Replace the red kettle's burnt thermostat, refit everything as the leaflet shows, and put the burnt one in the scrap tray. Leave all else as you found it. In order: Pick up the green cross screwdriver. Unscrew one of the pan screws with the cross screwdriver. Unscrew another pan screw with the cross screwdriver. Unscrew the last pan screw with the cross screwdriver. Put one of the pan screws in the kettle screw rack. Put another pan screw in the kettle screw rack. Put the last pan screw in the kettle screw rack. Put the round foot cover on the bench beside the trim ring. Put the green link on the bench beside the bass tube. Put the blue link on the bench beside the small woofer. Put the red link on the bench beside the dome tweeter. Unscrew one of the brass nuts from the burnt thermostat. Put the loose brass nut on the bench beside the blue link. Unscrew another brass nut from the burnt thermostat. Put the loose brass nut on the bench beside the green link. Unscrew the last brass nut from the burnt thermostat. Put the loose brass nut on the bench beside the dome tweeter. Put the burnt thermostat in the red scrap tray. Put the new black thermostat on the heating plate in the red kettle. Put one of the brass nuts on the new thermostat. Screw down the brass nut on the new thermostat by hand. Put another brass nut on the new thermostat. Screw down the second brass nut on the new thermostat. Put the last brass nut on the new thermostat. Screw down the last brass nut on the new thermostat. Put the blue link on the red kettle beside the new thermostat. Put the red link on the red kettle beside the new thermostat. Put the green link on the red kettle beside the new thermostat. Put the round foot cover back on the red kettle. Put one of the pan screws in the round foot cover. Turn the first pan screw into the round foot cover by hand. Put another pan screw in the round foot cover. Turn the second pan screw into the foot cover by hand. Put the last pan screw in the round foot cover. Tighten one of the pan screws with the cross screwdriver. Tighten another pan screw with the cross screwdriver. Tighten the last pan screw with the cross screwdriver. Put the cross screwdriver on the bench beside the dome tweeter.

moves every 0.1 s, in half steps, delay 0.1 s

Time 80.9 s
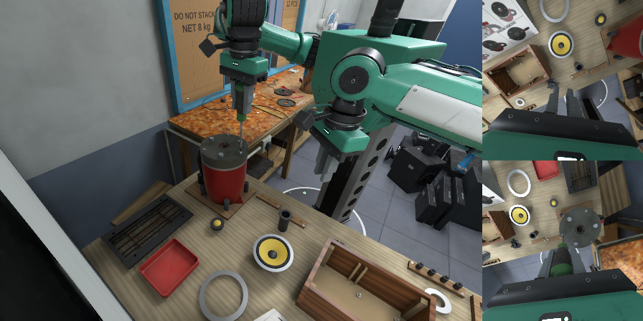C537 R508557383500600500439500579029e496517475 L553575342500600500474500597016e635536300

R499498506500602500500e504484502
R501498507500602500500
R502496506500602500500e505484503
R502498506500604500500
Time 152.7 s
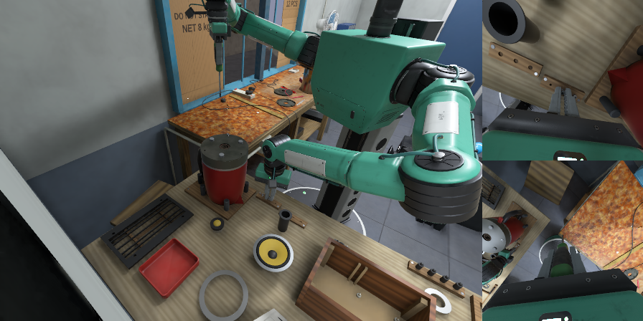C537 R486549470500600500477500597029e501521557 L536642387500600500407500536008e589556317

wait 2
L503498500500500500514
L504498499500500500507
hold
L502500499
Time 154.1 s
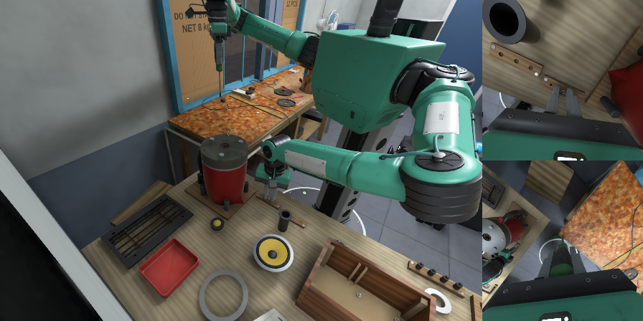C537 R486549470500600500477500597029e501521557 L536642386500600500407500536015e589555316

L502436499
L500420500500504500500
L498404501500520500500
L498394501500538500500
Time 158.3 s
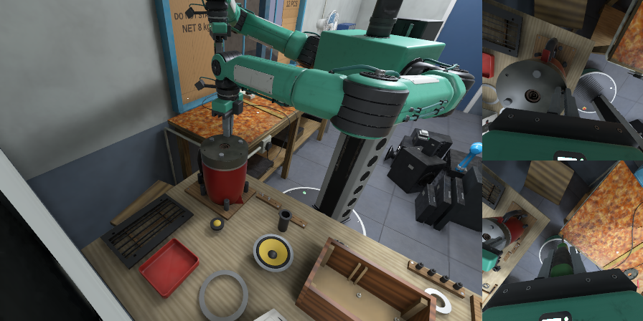C537 R486549470500600500477500597029e501521557 L498591409500600500547500588008e563533342

L502498496500412500500e500488503
L502498496500396500500
L503500498500394500500
L503500498500394500500
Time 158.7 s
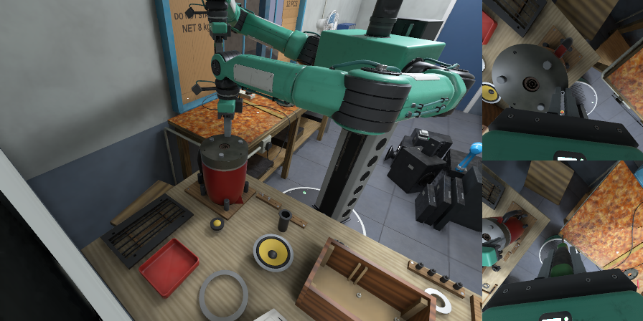C537 R486549470500600500477500597029e501521557 L498591409500600500487500599008e563531343

L503500498500394500500
L503498498500392500500
L505498496500392500500e501482504
L504498499500394500500
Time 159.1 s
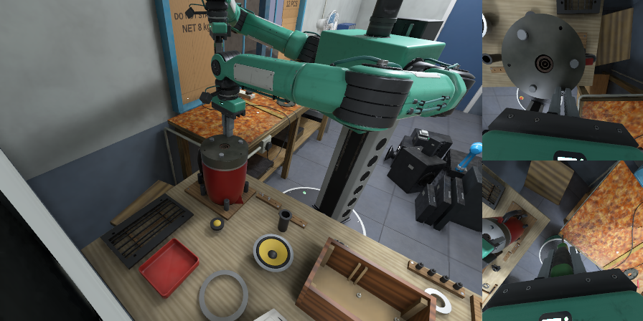C537 R486550470500600500477500597029e501521557 L498591409500600500419500559008e564528343

L504498499500396500500
L504498499500396500500
L503498498500394500500
L502498499500394500500
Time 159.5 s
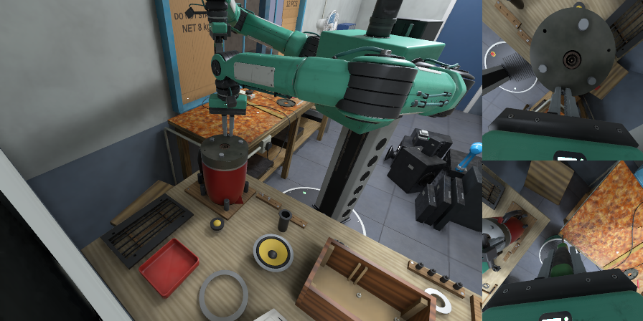C537 R486549470500600500477500597029e501521557 L498591409500600500401500483008e564526343

L502500499498394501500
L504500499498394501500e499480508
L504500499500396500500
L504500499500396500500
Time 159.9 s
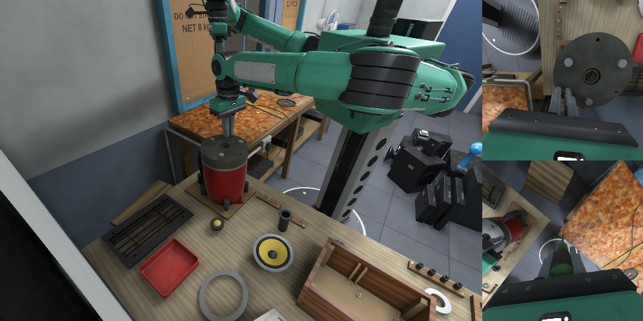C537 R486549470500600500477500597029e501521557 L498591409500600500444500417008e564521345

L503500500500394500500
L503500500500394500500
L503498500500402500500e499482511
L503498500500440500500
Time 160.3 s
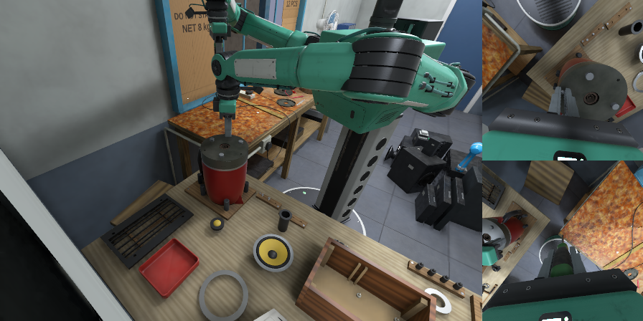C537 R486549470500600500477500597029e501521557 L498591409500600500519500402008e564517346

L503498500500478500500
hold
hold
hold
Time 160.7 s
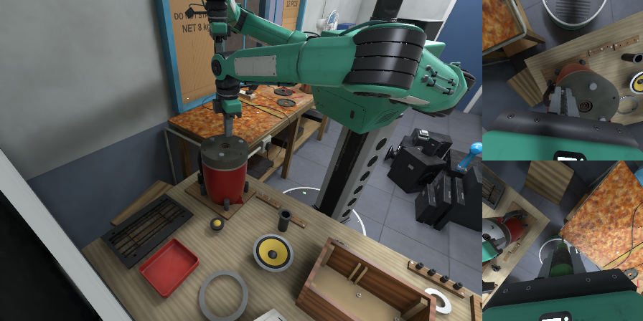C537 R486549470500600500477500597029e501521557 L498591409500600500537500407008e564517346

L504494499
L504490499
L503490500
hold
hold
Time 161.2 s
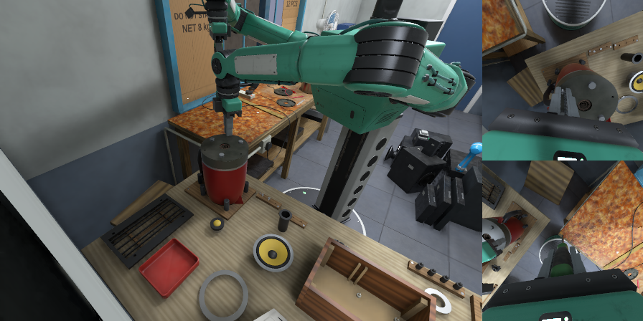C537 R486549470500600500477500597029e501521557 L498590409500600500537500407008e565516346

hold
L504482499
L510468497
L535470483
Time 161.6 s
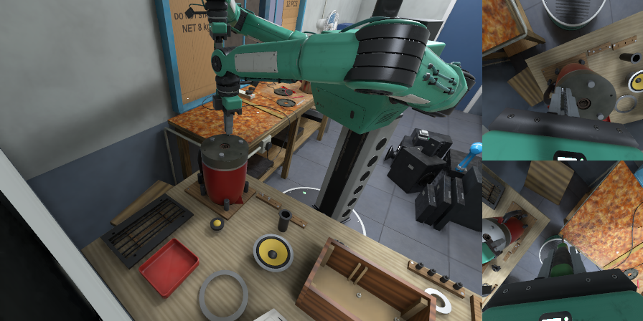C537 R485549470500600500477500597029e501521557 L498587409500600500537500407008e566514346

L559480465500504500500
L578488450500520500500
L587496443500538500500
L595498442500546500500e570500431
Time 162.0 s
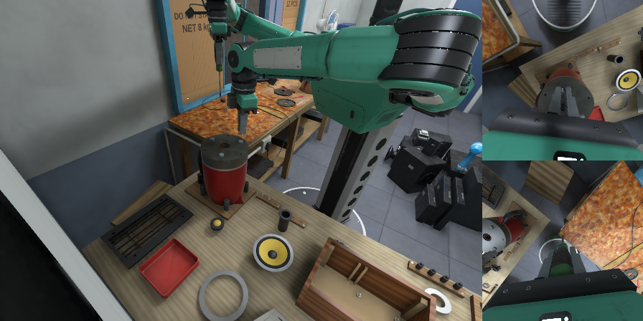C537 R486549470500600500477500597029e501521557 L514584399499600500522500403008e578512333

L596502444500548497500e574504433
L594514445500550497500e574516436
L588534450500550500500
L567562462500548500500
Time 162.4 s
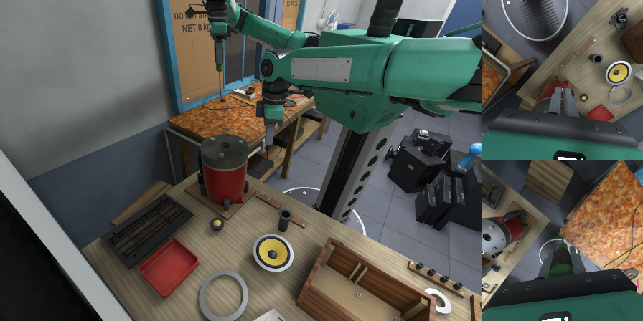C537 R486549470500600500477500597029e501521557 L534588387499600500485500401008e594515318

L545586477499548498500
L527598486499548498500
L518600491500548500500e494554489
L514604492500548500500e488552497
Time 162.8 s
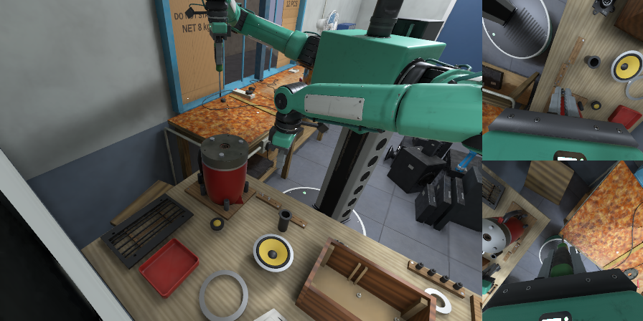C537 R485549470500600500477500597029e501521557 L540609383500600500451500413008e596527314

L511604494500548500500
L506594495501546502500
L502580496501546502500
L503562500500548500500
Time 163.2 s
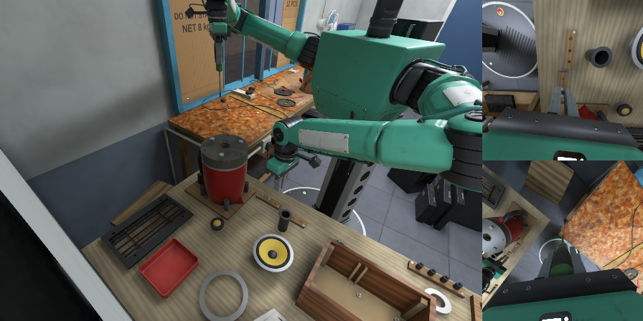C537 R486549470500600500477500597029e501521557 L541630382500600500423501436008e593538314

L504550505498548501500e480522511
L504536505500548503500e485514510
L504524502501544502500e493506503
L504512499500526500500e497506502
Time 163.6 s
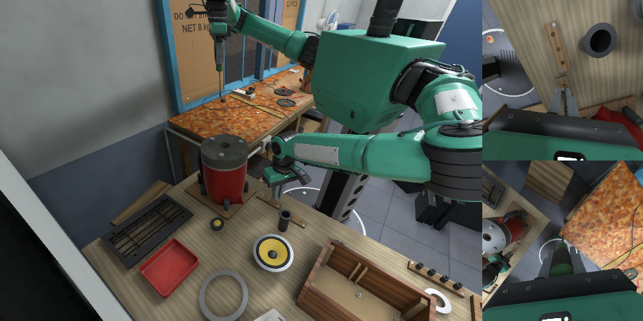C537 R486549470500600500477500597029e501521558 L542638383500600500405500468008e590542315

L502502499
hold
L500494500500500500500
hold
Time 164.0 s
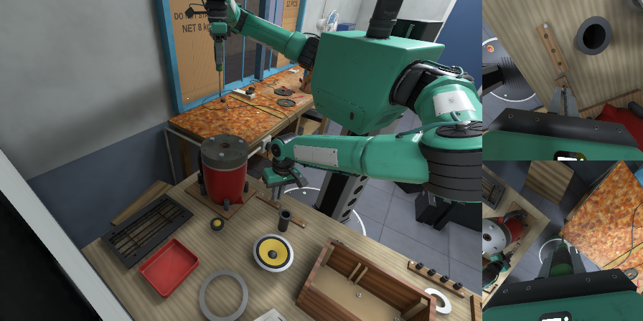C537 R486549470500600500477500597029e501522557 L542639383500600500404500472008e590542315

hold
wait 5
L503502498
L502504496
L501506494
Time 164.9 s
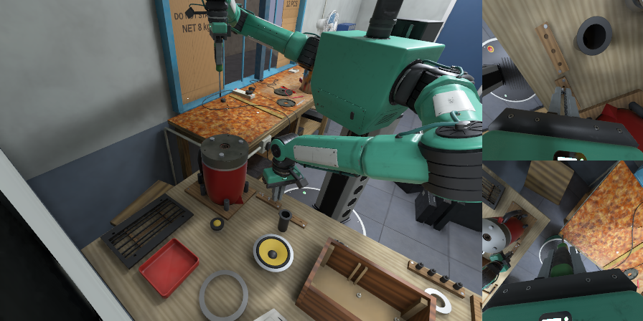C537 R486549470500600500477500597029e501522557 L542639383500600500404500471008e590542315

L502508496
L502508496
L502508499
L503508500
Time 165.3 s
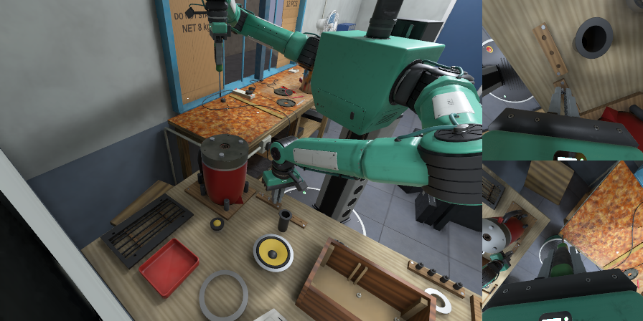C537 R486549470500600500477500597029e501522557 L541641382500600500404500471008e590543315

L503498500
hold
hold
hold
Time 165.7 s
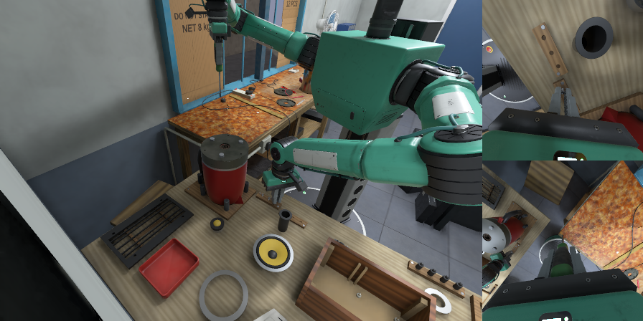C537 R486549470500600500477500597029e501522557 L541641382500600500404500471008e590543315

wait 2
L502500499500460500500
L503500498500418500500
L504500499500404500500e506516495
L504500502500404500500
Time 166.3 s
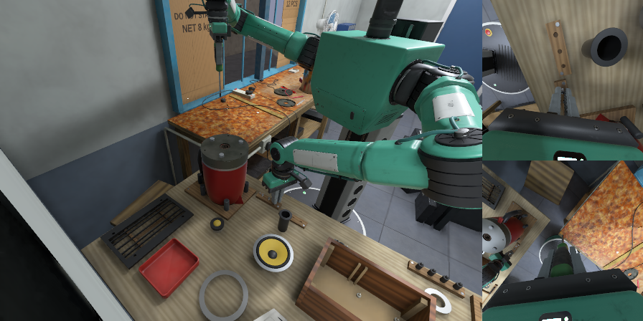C537 R486549470500600500477500597029e501522557 L541641382500600500423500437008e592546314

L504500502500406500500
L503500500500404500500e506514495
L500500500498404501500
L500500500498410501500
